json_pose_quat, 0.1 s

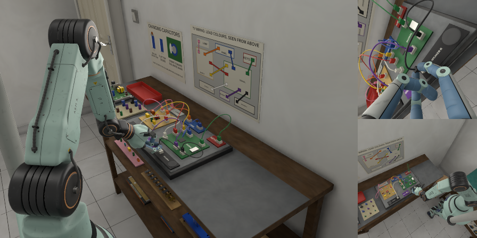R 418 319 82, 73 3 -69, -69 0 -73, 18, tips 0 27 100, 12 2 145, -11 2 146. Base. Camera 0 -605 758, 43 76 -49, 84 -53 -8
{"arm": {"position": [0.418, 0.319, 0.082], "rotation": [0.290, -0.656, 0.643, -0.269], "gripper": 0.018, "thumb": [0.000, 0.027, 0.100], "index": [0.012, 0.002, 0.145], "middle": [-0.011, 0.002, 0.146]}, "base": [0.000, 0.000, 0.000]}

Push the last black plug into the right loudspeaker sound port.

{"arm": {"position": [0.418, 0.318, 0.081], "gripper": 0.003, "index": [-0.002, -0.002, 0.139], "middle": [0.001, 0.000, 0.140]}}
